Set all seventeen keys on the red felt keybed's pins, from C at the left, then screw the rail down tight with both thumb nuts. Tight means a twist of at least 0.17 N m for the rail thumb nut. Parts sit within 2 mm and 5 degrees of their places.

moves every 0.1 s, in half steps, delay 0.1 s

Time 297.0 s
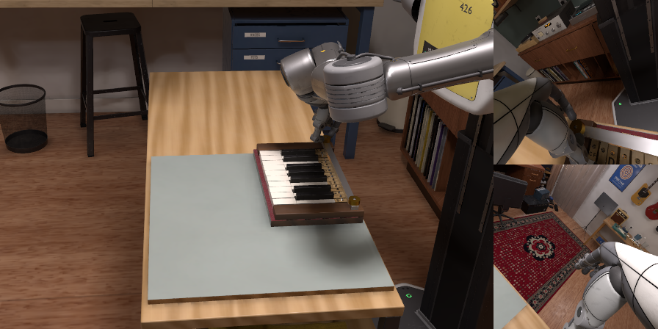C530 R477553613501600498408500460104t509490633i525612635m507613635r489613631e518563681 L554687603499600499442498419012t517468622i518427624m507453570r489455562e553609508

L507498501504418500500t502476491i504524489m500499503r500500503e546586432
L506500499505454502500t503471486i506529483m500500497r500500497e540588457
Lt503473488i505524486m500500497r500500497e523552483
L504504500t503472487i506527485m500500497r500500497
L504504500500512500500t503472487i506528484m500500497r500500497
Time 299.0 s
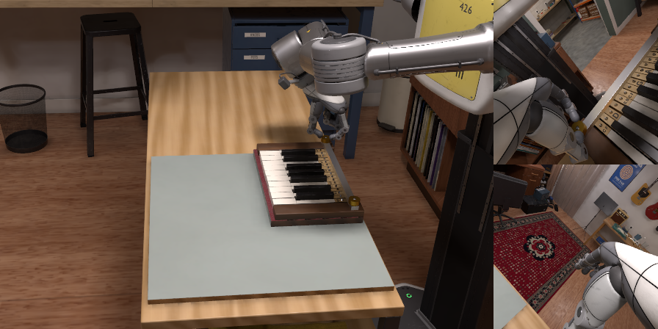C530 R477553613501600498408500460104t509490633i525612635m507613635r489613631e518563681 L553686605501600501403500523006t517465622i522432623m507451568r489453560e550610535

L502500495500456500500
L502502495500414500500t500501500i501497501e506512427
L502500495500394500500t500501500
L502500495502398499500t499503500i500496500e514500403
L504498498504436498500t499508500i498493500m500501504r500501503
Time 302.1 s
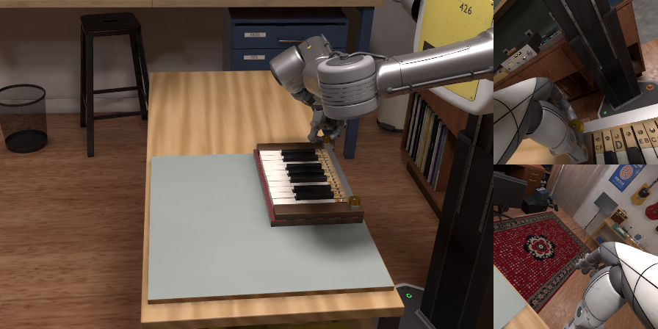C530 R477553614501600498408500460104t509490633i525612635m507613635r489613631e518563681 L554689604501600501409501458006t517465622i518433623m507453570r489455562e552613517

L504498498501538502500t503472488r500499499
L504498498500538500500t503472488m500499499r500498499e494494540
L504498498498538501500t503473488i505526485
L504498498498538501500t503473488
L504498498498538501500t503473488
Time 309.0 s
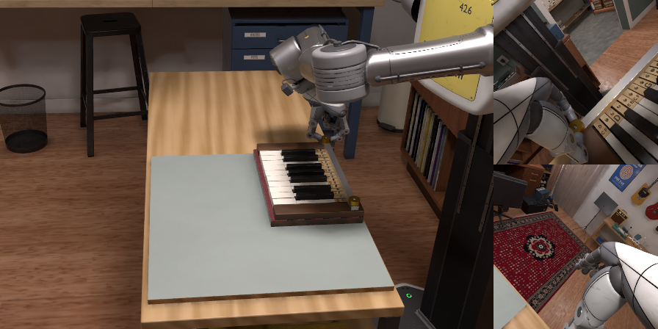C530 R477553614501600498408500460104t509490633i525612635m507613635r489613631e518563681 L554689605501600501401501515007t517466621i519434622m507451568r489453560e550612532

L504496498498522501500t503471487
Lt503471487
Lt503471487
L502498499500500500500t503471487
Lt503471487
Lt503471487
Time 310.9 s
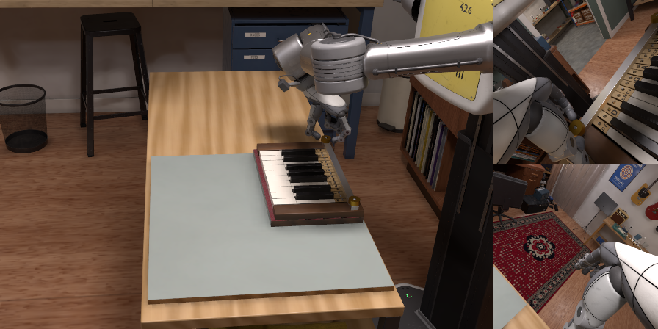C530 R477553613501600498408500460104t509490633i525612635m507613635r489613631e518563681 L554688605501600500404501528016t516472621i518427623m507452570r489454563e550610537

Li500499500m500500506r500501505
Lm500500505
L502498499500496500500
L502498499500468500500m500500502r500500501
L504500498501438502500
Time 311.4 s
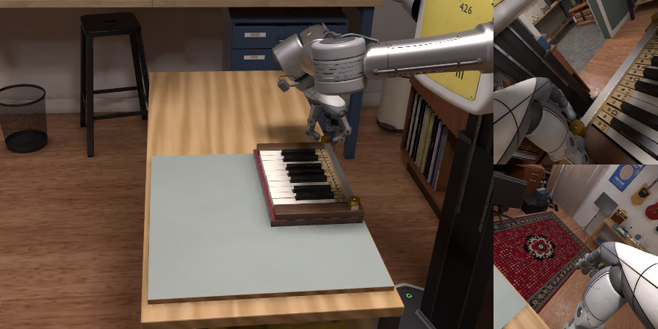C530 R477553613501600498408500460104t509490633i525612635m507613635r489613631e518563681 L554688605501600500404501527017t516472622i517426623m507453579r489456571e550611537

L504500498501426502500
L504498498502422499500e506504429
L504496498502422499500
L502496499502428499500t500498500i500501500
L500498500502456499500i500502500
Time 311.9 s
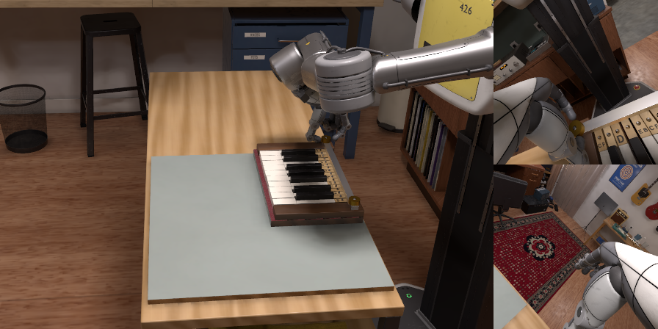C530 R477553613501600498408500460104t509490633i525612635m507613635r489613631e518563681 L554689604500600500408500462017t516472622i517426623m507453580r489456571e551612520

L500500500t500493499i501507498m500500498r500500498
Lt500499500i500501500m499500500r499500500
L503500501501498502500t500501500r500500501
Lm500500501r500500501
L504498498t500501500i500503500
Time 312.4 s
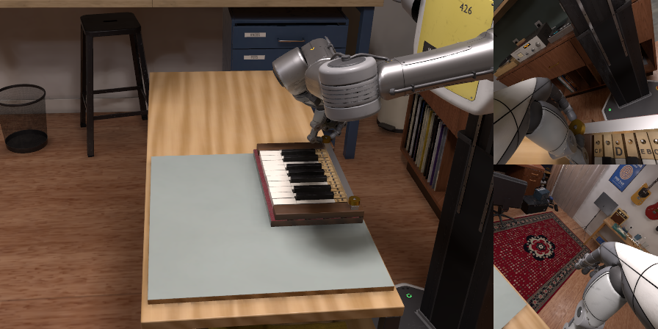C530 R477553614501600498408500460104t509490633i525612635m507613635r489613631e518563681 L554689604500600501417501444013t516470622i518429623m506453580r489457571e552612514

Li500504500
Li501504500
Li501504500
Li501504500
Lt500499500i500501500
Lt501489497i501510495m500500498r500500498
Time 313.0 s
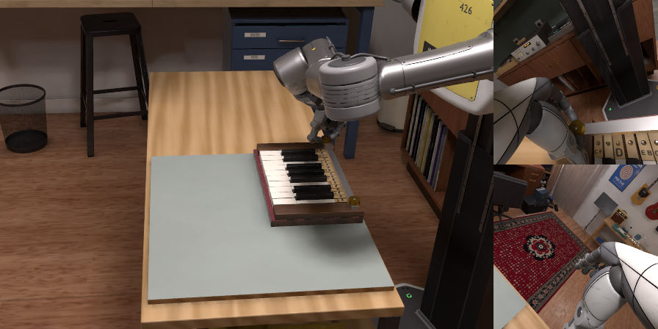C530 R477553613501600498408500460104t509490633i525612635m507613635r489613631e518563681 L554689604500600501417501444012t516471622i519433624m507453580r489456571e552612514

Lt502482494i503516491m500500496r500500497
Lt501486496i502513494r500500497
Lt501486496i502514494m500500497r500500497
Lt501486496i502514494m500500497r500500497
Lt501485496i503515494m500500497r500500497
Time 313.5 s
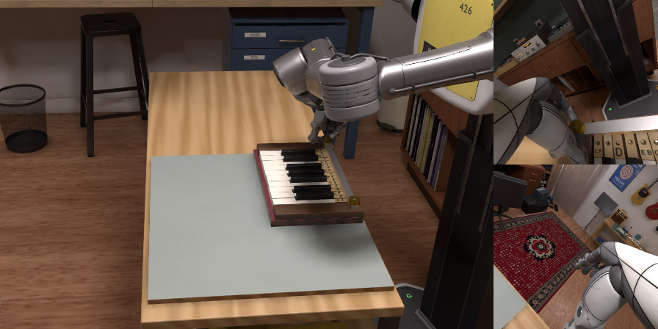C530 R477553613501600498408500460104t509490633i525612635m507613635r489613631e518563681 L554689604500600501417501444008t517468621i518434623m507453576r489456567e552612514

L504498498500510500500t501485495i503515493m500500497r500500497
L504498498500524500500t501484495i503516492m500500497r500499497
L504498498500534500500t501484495m500500497r500499497
L504498498500538500500t501483494i503517491m500500497r500499497e494498538
L504498498500540500500t501482494m500500497r500499498
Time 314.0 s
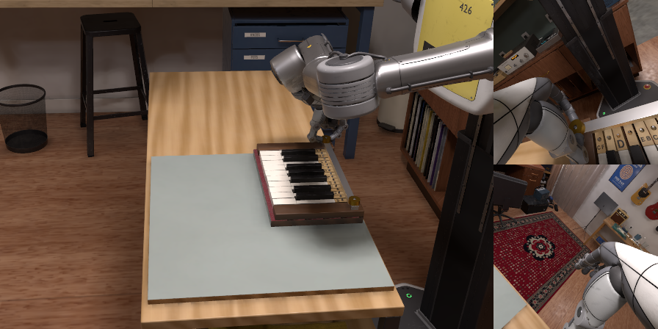C530 R477553614501600498408500460104t509490633i525612635m507613635r489613631e518563681 L554689605501600501408501461008t517468622i520434623m507453571r489455563e552613518

L504498498500538500500t501482494i502518491m500499498r500499498
L503498496500538500500t501481493i501519490m500499498r500498499
L503498496498538501500t501481494
L504498498498538501500t502481493i503520489
L502498499498538501500t502480493e497492541
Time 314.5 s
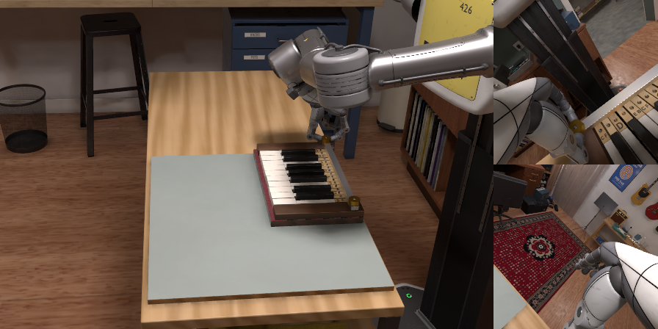C530 R477553613501600498408500460104t509490633i525612635m507613635r489613631e518563681 L554689605501600501400501497008t517467621i518434623m507452567r489453560e551613528

L502498499501538502500t501479493i504521489
L502498499501538502500t501479492
L502496499500528500500t502476491i505524486
L502498499498514501500t502475489i504526484
Lt502474489
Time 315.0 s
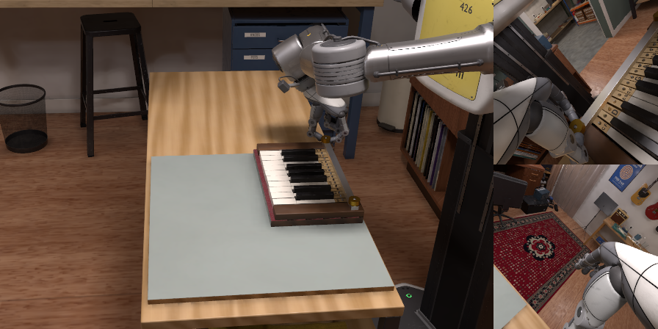C530 R477553613501600498408500460104t509490633i525612635m507613635r489613631e518563681 L554689606502600501404501527008t517467622i519434623m507452567r489453560e550612536

Lt503472488i506528483
Lt503472488
L502496499t501485495i503515493
Lt500501500i500501500
Li499500500
Lt500501500i499500500
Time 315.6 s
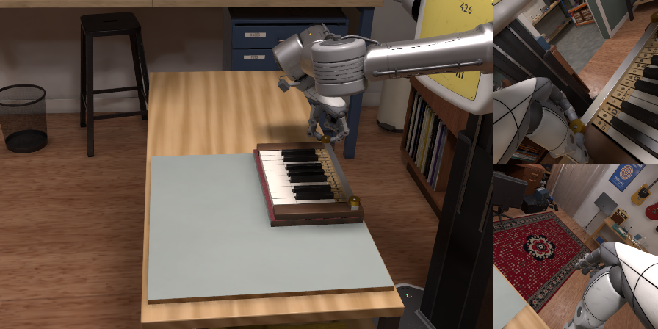C530 R477553613501600498408500460104t509490633i525612635m507613635r489613631e518563681 L554689606501600500404501528010t517468622i519433624m507452567r489453560e550611537

Li500500499
Lt500501499i500500499
Lt499504500i500497499
Li500497499
Li500497499
Lt500501500i500497500m500501504r500501503
Lm500501506r500503506
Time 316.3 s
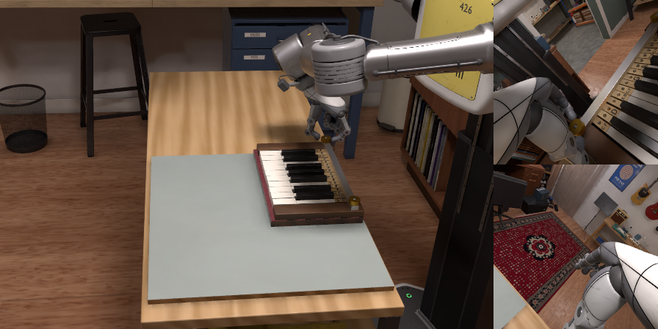C530 R477553613501600498408500460104t509490633i525612635m507613635r489613631e518563681 L554689606501600500404501528017t516473622i518428622m507452567r489453560e550611537

Li499499501m500500507r500503507
Li499499501m500500507r500502507
Lt500500501m500500506
Lm500501505r500500503
L504498498500482500500
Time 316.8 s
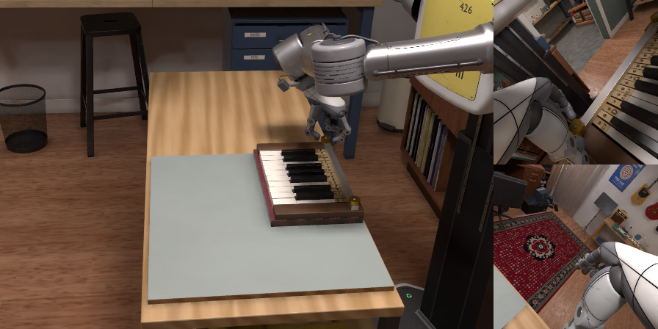C530 R477553613501600498408500460104t509490633i525612635m507613635r489613631e518563681 L554689606501600500404501528017t516473622i517426624m507453578r489457570e550611537

L504498498500452500500r500500501e501504460
L504498498500430500500
L503498496502424499500e505506429
L501498497503422501500
L502498499503422501500
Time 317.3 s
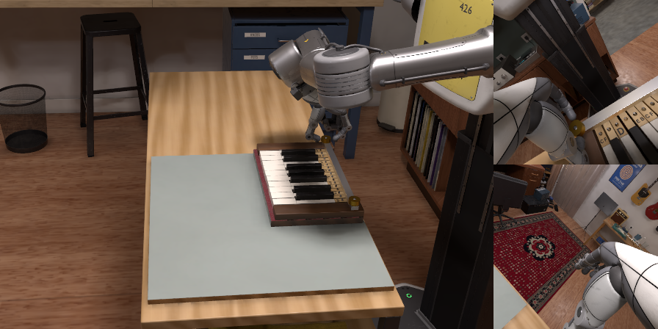C530 R477553613501600498408500460104t509490633i525612635m507613635r489613631e518563681 L554689605500600500403500476017t516473622i517426624m507453580r489457571e551612526

L504498500502440499500t500499500i500501500
L502498499502472499500t501495499i501504499m500500499r500500499
Lt500498500i500501500m499500500r500500501
Lt500497499i500503499r500500501
Lt500501500i500500501m500500501r500500501
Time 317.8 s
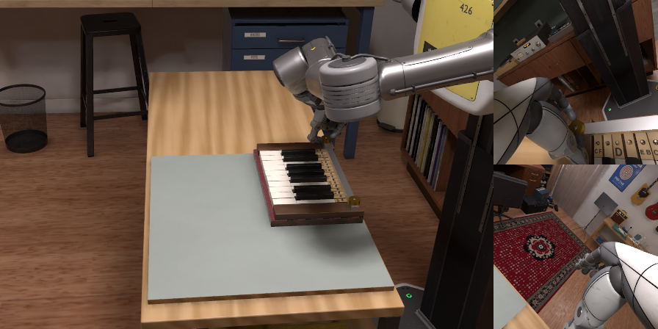C530 R477553613501600498408500460104t509490633i525612635m507613635r489613631e518563681 L554688604500600501417501444013t516470622i518428623m507453580r489457571e552612514

Lt500499500i500501500
Lt501496500i501504500
Li501505500
Lt500501500i500505500
Lt500499500i499500500
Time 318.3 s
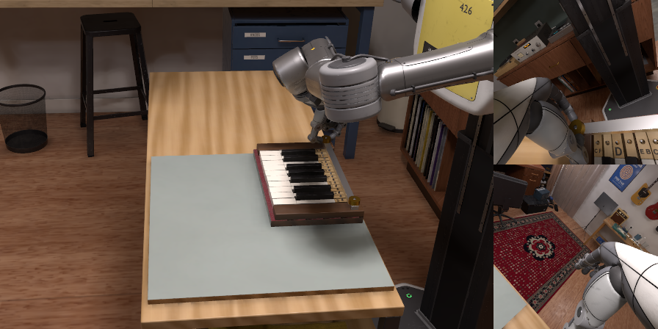C530 R477553613501600498408500460104t509490633i525612635m507613635r489613631e518563681 L554688604500600501417501445010t516469622i518431624m507453580r489457572e552612514

Lt501487496i502511495m500500498r500500498
Lt502475491i504521488m500500496r500500497
Lt504468486i506527483r500500497
Lt503470487m500500496r500500497
Lt503470487i506527484m500500497r500500497
Lt503470487m500500497r500500497
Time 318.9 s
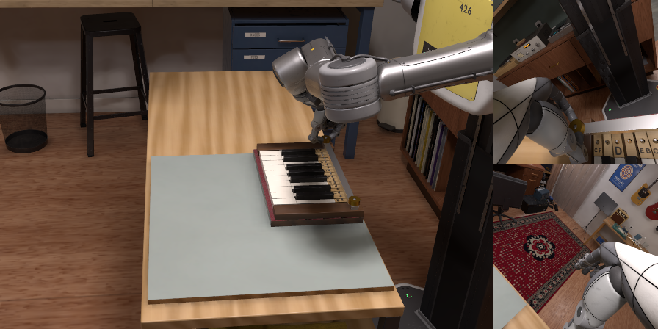C530 R477553613501600498408500460104t509490633i525612635m507613635r489613631e518563681 L554689604500600501417501445006t517466622i518433622m507453576r489456568e552613514

Lt503470487m500500497r500500497
L504498498500502500500t503470486m500500497r500499497
L504498498500516500500t503470486m500500497r500499497e497498517
L504498500500530500500t503470487m500500497r500499497
L504498500500536500500t503470487m500499497
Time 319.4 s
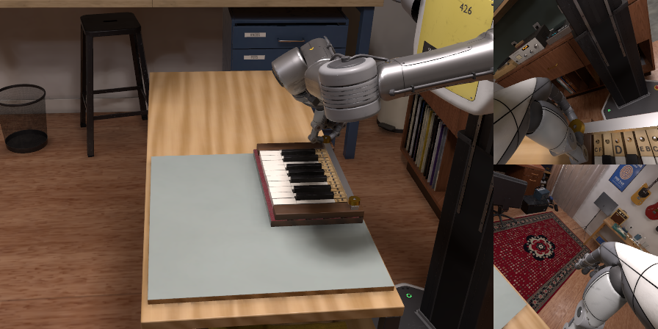C530 R477553613501600498408500460104t509490633i525612635m507613635r489613631e518563681 L554689604501600501414501449006t517466621i518433622m507453571r489456563e552612515

L504496500501538502500t503470487r500499498
L504496498499538503500t503470487m500498499
L504498498498540501500t503470487m500499499r500498499
L504498498498540501500t503470487e494496545
L504496498500538500500t503470487
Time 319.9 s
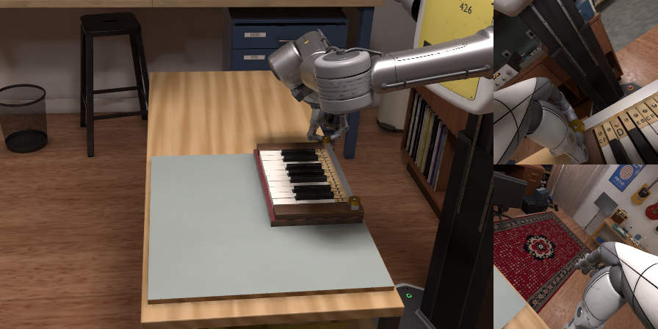C530 R477553613501600498408500460104t509490633i525612635m507613635r489613631e518562681 L554689605501600501402501482007t517466622i518433623m507451568r489454560e551613525

L504498498500538500500t503470487
L504498498498538501500t503470487
L504496498498538501500t503471487e498490538
L504498498500536500500t503471487
L504498498501522502500t503471487
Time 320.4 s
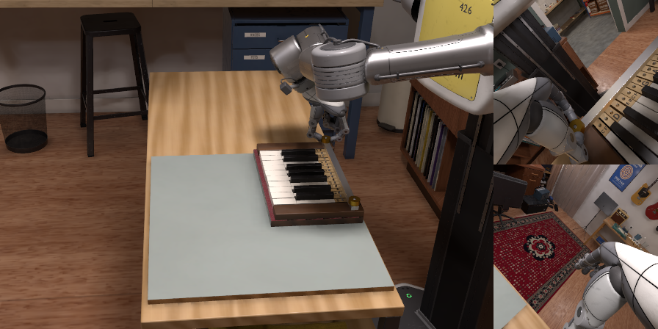C530 R477553613501600498408500460104t509490633i525612635m507613635r489613631e518563681 L554689605501600501402501518007t517466622i518433623m507452567r489453560e550612534

Lt503471487
Lt502473488i505525485
Lt501478491i504521489m500499499r500500499
Lt501485495i503514494
Lt500495498i500505498m500501500
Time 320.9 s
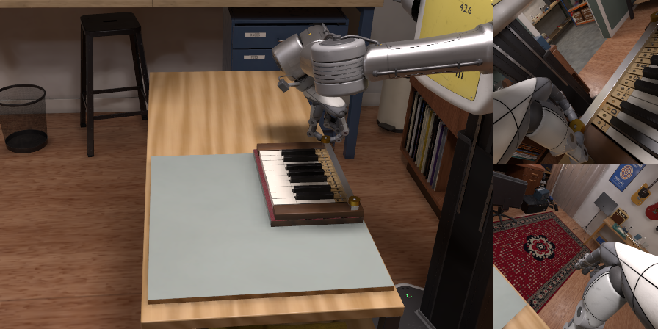C530 R477553613501600498408500460104t509490633i525612635m507613635r489613631e518563681 L554689606501600501404501528007t517466622i519433623m507451567r489453560e550611536

Lt500501500i498500500m500501501r500500501
L503498496500500500500i499500500r500500501
Li499500500
L502498499t500500499i500500499
Lt500502499i500498499
Lt499504500i499495500m500501503r500501503
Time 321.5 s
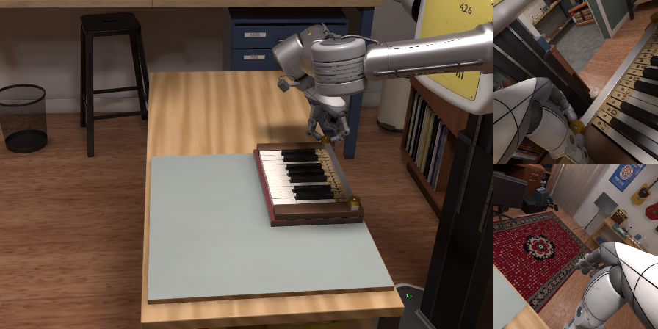C530 R477553613501600498408500460104t509490633i525612635m507613635r489613631e518563681 L554688605501600501404501528011t517469622i518431623m507452568r489453560e550611536

Lt499505500i499494500m500502507r500503506
Lt499503501i499496501m500502508r500503507
Lm500501507r500502507
Lm500499506
Lt500499500i500501500r500500503
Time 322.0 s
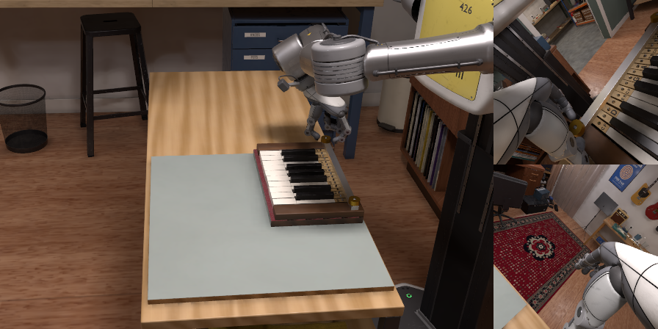C530 R477553613501600498408500460104t509490633i525612635m507613635r489613631e518563681 L554688605501600501404501528018t516473622i517425624m507454576r489456568e550611536

hold
Lr500500501
L504498498500494500500
L504498498500468500500
L502498499500440500500e501504451
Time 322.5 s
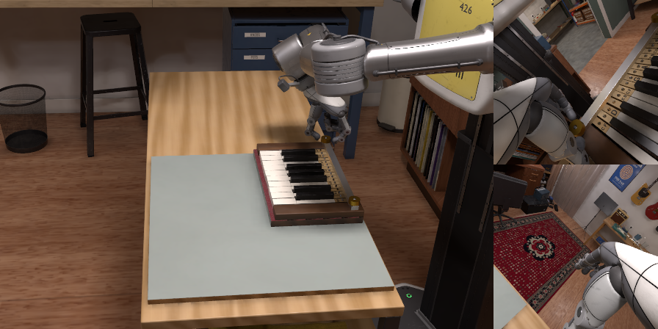C530 R477553613501600498408500460104t509490633i525612635m507613635r489613631e518563681 L554688605501600501403501526017t516473622i517426624m507453580r489457571e550611536

L502498499500426500500
L504498498500422500500
L504498498503422501500
L502498499503428501500e511500433
L504498498502456499500
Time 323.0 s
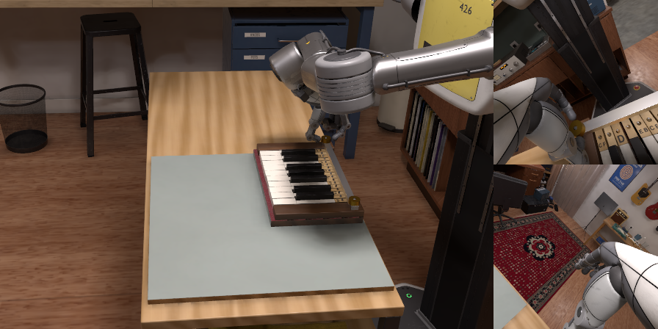C530 R477553613501600498408500460104t509490633i525612635m507613635r489613631e518563681 L554688604500600500408500462017t516473622i517426624m507453580r489457571e551612519

L504498498502484499500
hold
Lt500498500i500502500
L501500497t500497499i500503499
L501500497t500499500i500501500
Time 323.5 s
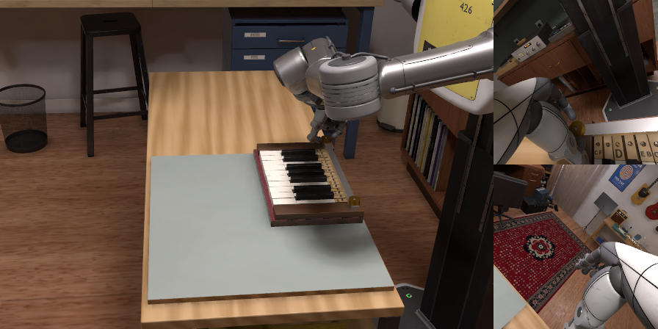C530 R477553614501600498408500460104t509490633i525612635m507613635r489613631e518563681 L555688604500600501417501444017t516472622i517426624m507453580r489457571e552612514

Lt501496500i501504500
Lt501496500i501504500
Lt501495500i501505500
Lt500501500i500505500
Lt501493498i501506497
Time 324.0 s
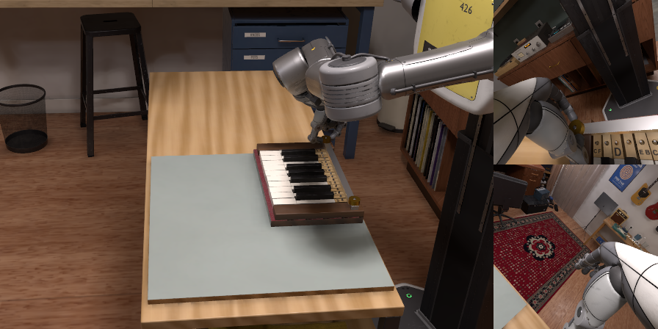C530 R477553613501600498408500460104t509490633i525612635m507613635r489613631e518563681 L554689604501600501417501444011t516469622i518431624m507453580r489457571e552612514

Lt502481493i503517491m500500497r500500497
Lt503476491i504520489
Lt501483494i502514493m500500496r500500497
Lt501486496i501512495m500500497r500500497
Lt502483495i501515493m500500497r500500497
Lt501486496i502512495m500500497r500500497
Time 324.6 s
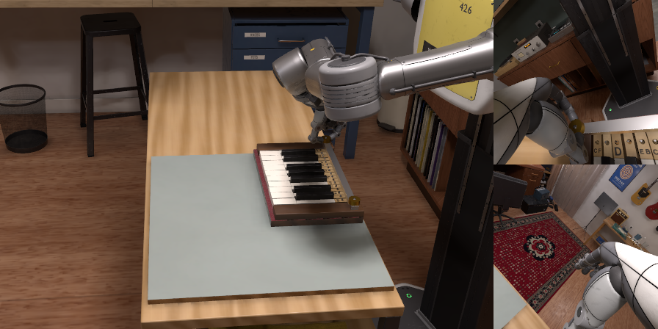C530 R477553613501600498408500460104t509490633i525612635m507613635r489613631e518563681 L554689604501600501417501444008t517467622i519433623m507453575r489456567e552612514

L504498500500502500500t501486496m500500497r500499497
L504498500500516500500t501483494i502515493m500500497r500499497
L504498500500532500500t502479492i503518491m500500497r500499497
L504498500500538500500t502476491i504521489m500500497
L504498500500538500500t503474489i505523487m500499497r500499498e493496541
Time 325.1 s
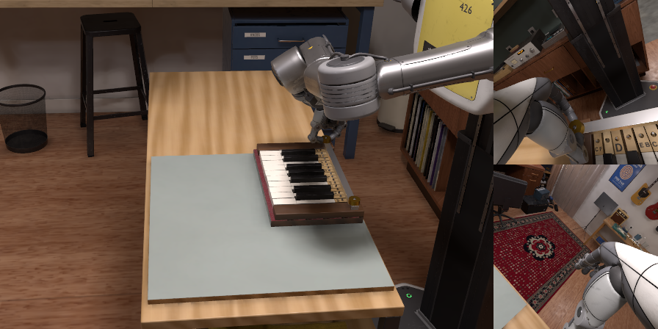C530 R477553613501600498408500460104t509490633i525612635m507613635r489613631e518563681 L554689604501600501411501455008t517467622i518433623m507453571r489455562e552613517

L504496500500538500500t503471488i505525485
L504496500499540503500t503470487i504527484r500498499
L504496500501540502500t503470487i506527484
L504498500500538500500t503470487
L504498498498538501500t503471487
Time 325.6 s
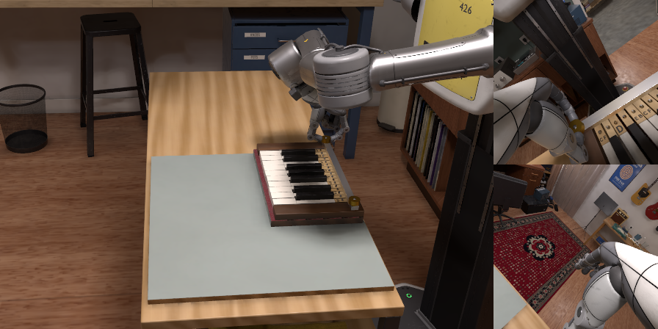C530 R477553613501600498408500460104t509490633i525612635m507613635r489613631e518563681 L554689605501600501401501489007t517466622i519434623m507452568r489453560e551612526

L504496498498540501500t503471487i506526484
L504498500500540500500t503471487
L504498500500536500500t503471487e499490531
L504496498499522503500t503471487
Lt503471487
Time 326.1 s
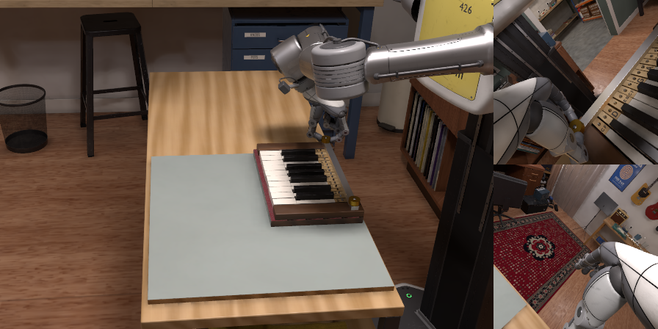C530 R477553613501600498408500460104t509490633i525612635m507613635r489613631e518563681 L554689605502600501403501525007t517466621i518434623m507452568r489453560e550611536

Lt502473488i505525485
L504498498500500500500t502478491i504520489m500499499r500500499
Lt501485495i503514494
L504496498t500495499i500505498
Lt500500499i499500500m500501501r500500501
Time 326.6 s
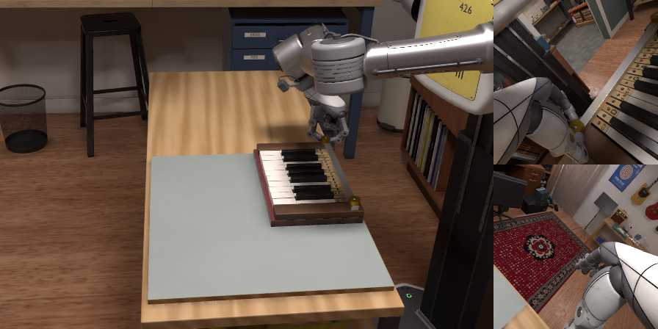C530 R477553613501600498408500460104t509490633i525612635m507613635r489613631e518563681 L554689605501600500404501528008t517466622i520433623m507451567r489453560e550611537

Lt500500499i499500500r500500501
Lt500500499i499500499
Li499500500
Lt500502500i500498499
Lt499504500i499494500m500501503r500501503
Lt499505501i499493500m500501506r500503506
